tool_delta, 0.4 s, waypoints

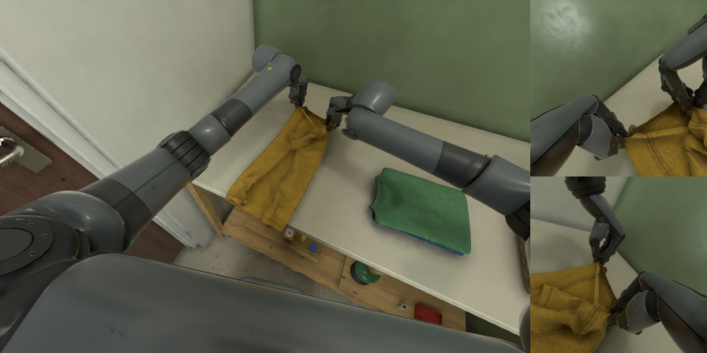R 221 490 527, -8 99 8, -3 -8 100, 0, tips 16 37 125, 24 51 125, 6 53 126, -13 48 121. L 120 481 623, 16 99 -3, -65 9 -75, 0, tips 15 -40 123, 24 -53 126, 6 -47 123, -13 -48 121. Base. Head 11 57. Camera 1331, 0 84 54, 100 0 0

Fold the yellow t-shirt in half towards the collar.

R501494491498500506500t505533485i498480491m500489494r500500500 L500511486501500500500t505474488i499519491m500504497r500500500 B500500500
